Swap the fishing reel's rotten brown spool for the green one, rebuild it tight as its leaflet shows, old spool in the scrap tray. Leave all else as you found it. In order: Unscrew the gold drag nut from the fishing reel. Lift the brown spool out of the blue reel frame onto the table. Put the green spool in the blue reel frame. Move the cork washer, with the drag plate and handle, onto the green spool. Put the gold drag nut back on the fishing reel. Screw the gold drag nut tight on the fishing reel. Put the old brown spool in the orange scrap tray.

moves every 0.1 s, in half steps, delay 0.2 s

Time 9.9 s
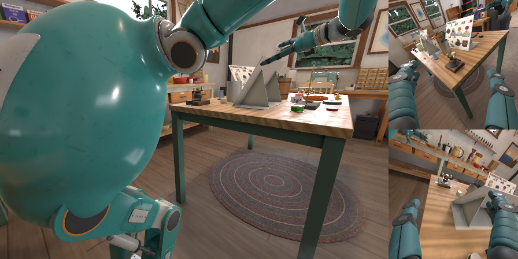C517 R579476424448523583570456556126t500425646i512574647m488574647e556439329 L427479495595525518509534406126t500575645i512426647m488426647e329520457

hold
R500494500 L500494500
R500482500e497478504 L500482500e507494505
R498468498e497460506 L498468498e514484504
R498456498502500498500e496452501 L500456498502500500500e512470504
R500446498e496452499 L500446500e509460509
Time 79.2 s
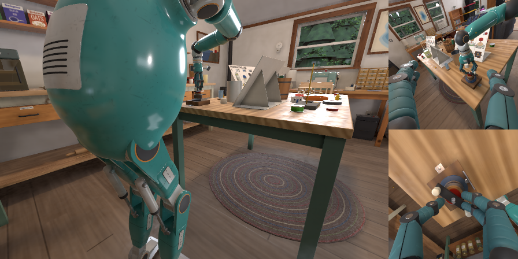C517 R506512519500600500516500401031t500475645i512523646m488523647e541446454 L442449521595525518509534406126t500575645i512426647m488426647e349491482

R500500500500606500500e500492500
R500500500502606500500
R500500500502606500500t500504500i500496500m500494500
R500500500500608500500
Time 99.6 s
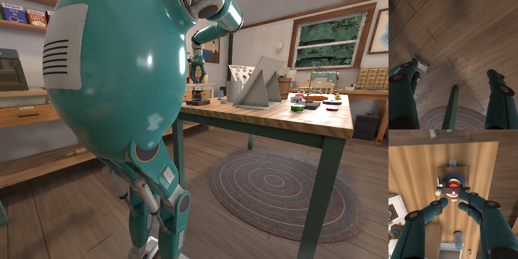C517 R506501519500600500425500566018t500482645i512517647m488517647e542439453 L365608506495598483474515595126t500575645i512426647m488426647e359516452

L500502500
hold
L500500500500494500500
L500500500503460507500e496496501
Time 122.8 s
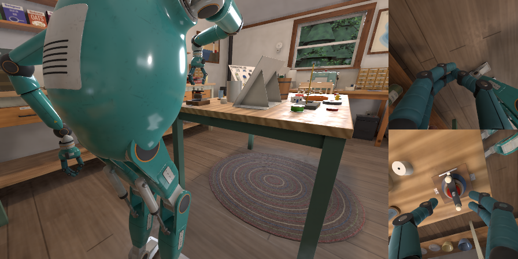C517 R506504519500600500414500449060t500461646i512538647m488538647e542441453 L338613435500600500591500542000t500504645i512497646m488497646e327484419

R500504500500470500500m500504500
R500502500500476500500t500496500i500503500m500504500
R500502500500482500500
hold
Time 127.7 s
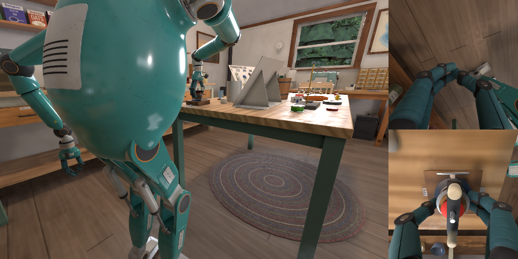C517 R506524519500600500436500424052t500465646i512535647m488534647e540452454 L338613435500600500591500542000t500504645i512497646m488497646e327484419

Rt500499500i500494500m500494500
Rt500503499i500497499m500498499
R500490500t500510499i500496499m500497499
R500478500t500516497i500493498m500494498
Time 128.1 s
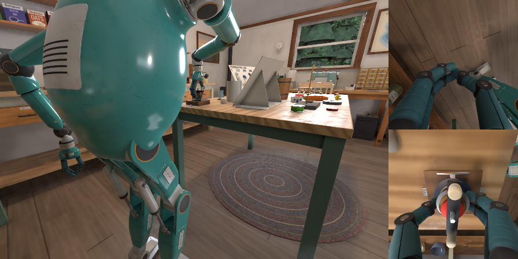C517 R506524519500600500436500424047t500465646i512530647m488529647e540452454 L338613435500600500591500542000t500504645i512497646m488497646e327484419

R500468500t500516496i500490497m500491497
R498462500i500488497m500489497
R498458500
R500456500m500490498
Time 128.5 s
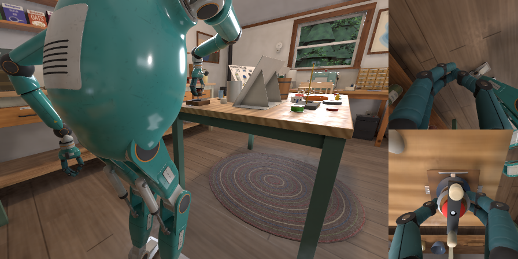C517 R506519519500600500436500423044t500468645i512530647m488529646e541450454 L338613435500600500591500542000t500504645i512497646m488497646e327484419

R500456498
R500460498
R500462500
R500468500
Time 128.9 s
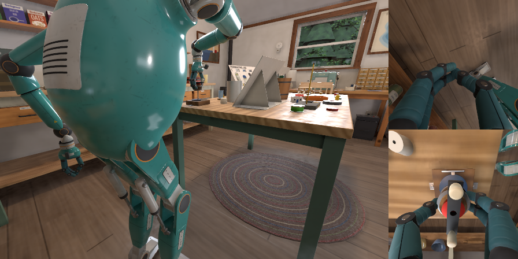C517 R506509519500600500436500423044t500468645i512530647m488529646e542445453 L338613435500600500591500542000t500504645i512497646m488497646e327484419

R500482500
hold
R502498500
hold
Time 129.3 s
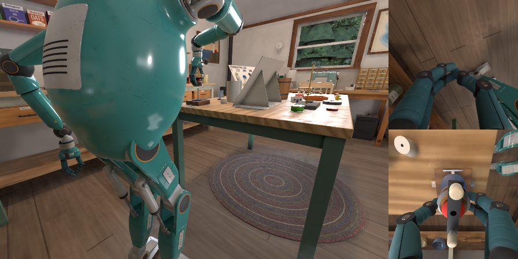C517 R505504518500600500436500423044t500468645i512530647m488529646e542441453 L338613435500600500591500542000t500504645i512497646m488497646e327484419

hold
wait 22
R500482500500502500500
R500464498500506500500
R509456493500508500500
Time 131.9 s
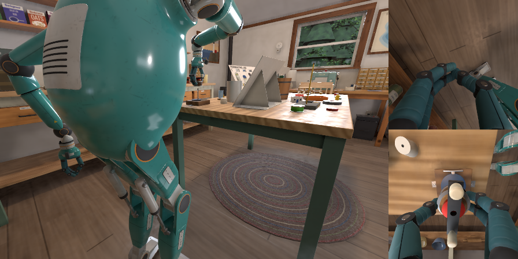C517 R506503518500600500436500424044t500468645i512530647m488529646e542441453 L338613435500600500591500542000t500504645i512497646m488497646e327484419

R519458485500510500500
R533464473500512500500
R546476465500512500500
R556488456498514500500
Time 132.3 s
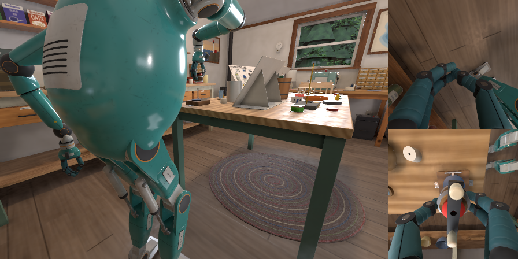C517 R508495517500600500431500427044t500468645i512530647m488529646e545437452 L338613435500600500591500542000t500504645i512497646m488497646e327484419

R560498451498514500500
R558512453500514502500
R556524456500516502500
R546542463498516500500
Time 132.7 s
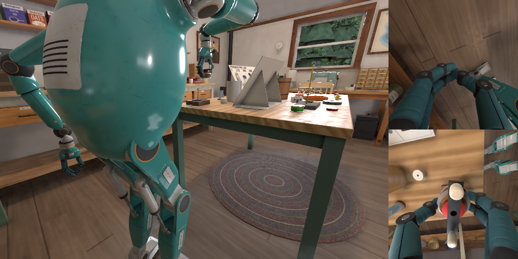C517 R519492508501600500424500435044t500468645i512530647m488529646e557434443 L338613435500600500591500542000t500504645i512497646m488497646e327484419

R535558471498516500500
R523570481500514500500
R514574490500514500500
R507578495500514500500
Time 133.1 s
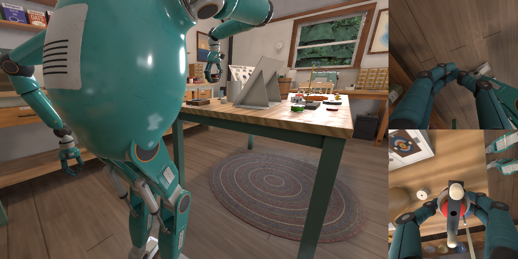C517 R530501499500600500417500445044t500468645i512530647m488529646e566439434 L338613435500600500591500542000t500504645i512497646m488497646e327484419

R502576498500512500500
R500570500500510500500
R498560500500508500500
R498548500500506500500
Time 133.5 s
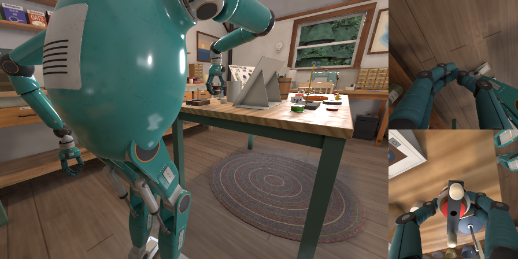C517 R532518498500600500412500453044t500468645i512530647m488529646e567448433 L338613435500600500591500542000t500504645i512497646m488497646e327484419

R500538500
R500530500
R498526500502500500500t500511498i500491498m500493499
R498514500t500504500i500497500m500497500
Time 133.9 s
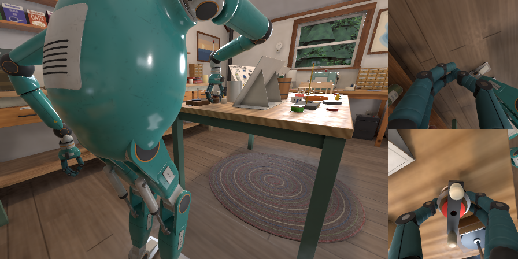C517 R532530498500600499409500458044t500468645i512530647m488529646e566454434 L338613435500600500591500542000t500504645i512497646m488497646e327484419

R500504500t500499500i500501500m500501500
Rt500498500i500502500m500502500
Rt500497500i500503500m500503500
Rt500496500i500504500m500504500
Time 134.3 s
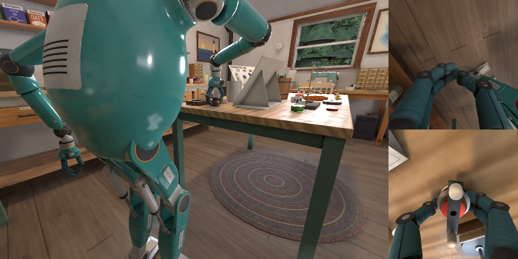C517 R532533498500600500409500458046t500467646i512531647m488530647e566456434 L338613435500600500591500542000t500504645i512497646m488497646e327484419

Rt500489500i500511500m500512500
Rt500491500
hold
hold
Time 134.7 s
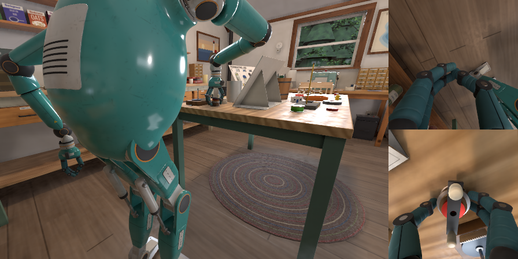C517 R532533498500600500409500458060t500460646i512538647m488537647e566456434 L338613435500600500591500542000t500504645i512497646m488497646e327484419

hold
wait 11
R500476500
R500452500
R500438500
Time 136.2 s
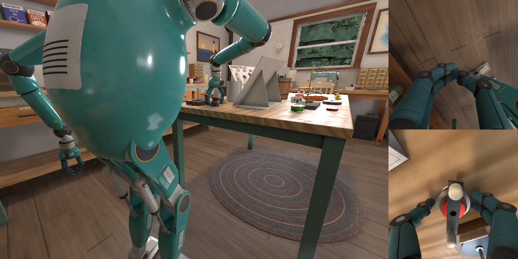C517 R532533498500600500409500458070t500456646i512543647m488543647e566456434 L338613435500600500591500542000t500504645i512497646m488497646e327484419

R500436500
R500430500
R503432492e507456493
R513448459
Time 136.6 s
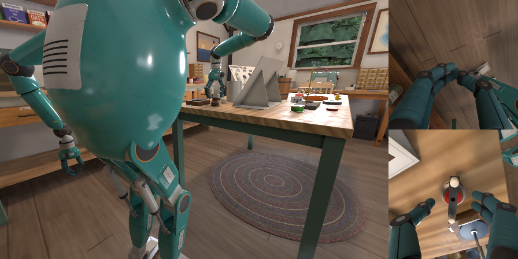C517 R532521498500600500409500458070t500456646i512543647m488543647e567449433 L338613435500600500591500542000t500504645i512497646m488497646e327484419

R522470423498498500500t500499500m500501500
R528492401
R531502396
R529506393500498502500
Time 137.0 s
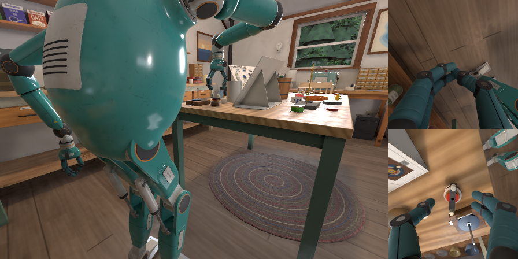C517 R534509489500600500410500457070t500456646i512543647m488543647e573442426 L338613435500600500591500542000t500504645i512497646m488497646e327484419

R529506395t500499500i500501500m500501500
R533506396498498500500
R538506399498498500500i500502500
R550508405
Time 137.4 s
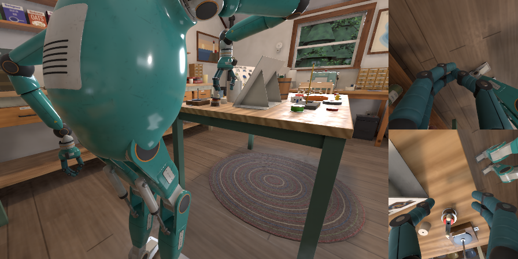C517 R541510465500600501410500456071t500455646i512543647m488544647e583439405 L338613435500600500591500542000t500504645i512497646m488497646e327484419

R561508412498498502500t500499500m500501500
R575508425498496500500
R587508439
R598508459500498500500
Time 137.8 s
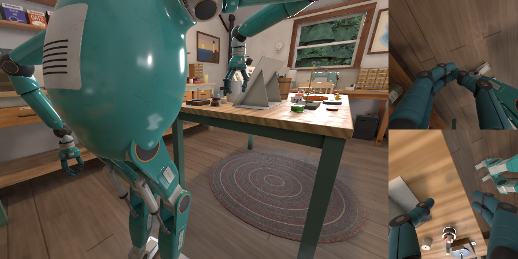C517 R552512444500600500411500455073t500454646i512544647m488544647e586435380 L338613435500600500591500542000t500504645i512497646m488497646e328484419

R605508478m500501500
R608508497500498500500
R610506509e503500507
R611506518498498498500e505504521
